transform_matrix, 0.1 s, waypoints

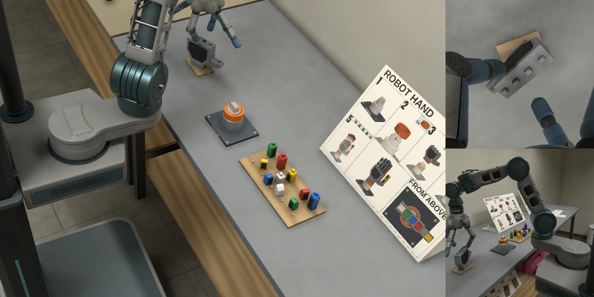R 526 263 991, 1 0 -100, 88 48 0, 51, tips 0 -35 157, 124 0 138, 0 34 157, -124 0 138. Base. Camera -135 -1031 2044, 35 58 -73, 90 -43 9
matrix: -0.483 0.875 0.005 0.526 0.875 0.483 -0.001 0.263 -0.003 0.004 -1.000 0.991; gripper: 0.051; thumb: 0.000 -0.035 0.157; index: 0.124 0.000 0.138; middle: 0.000 0.034 0.157; ring: -0.124 0.000 0.138
base: 0.000 0.000 0.000

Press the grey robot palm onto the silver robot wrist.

matrix: -0.486 0.874 0.006 0.525 0.874 0.486 -0.002 0.264 -0.004 0.004 -1.000 0.956; gripper: 0.052; thumb: 0.000 -0.036 0.157; middle: 0.000 0.036 0.157
